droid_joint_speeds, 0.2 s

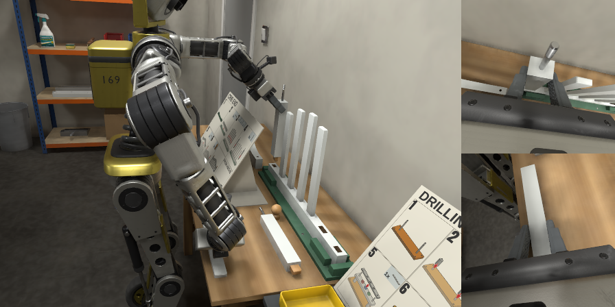R joints 59 92 -123 102 -29 41 41, 176 -342 17, 0 71 -71, 100 0 0, 29. L joints 87 16 -90 117 -137 99 98, 450 -2 276, 71 1 -71, 1 -100 0, 36. Torso joints 477. Base. Camera 43 -1019 588, 22 88 -41, 98 -21 5

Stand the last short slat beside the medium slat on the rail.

[0.00, -0.01, 0.01, -0.01, -0.01, 0.02, 0.02, 1.00, 0.00, 0.00, 0.00, 0.00, 0.00, 0.00, 0.00, 0.77, 0.000, 0.000, 0.000, 0.00]
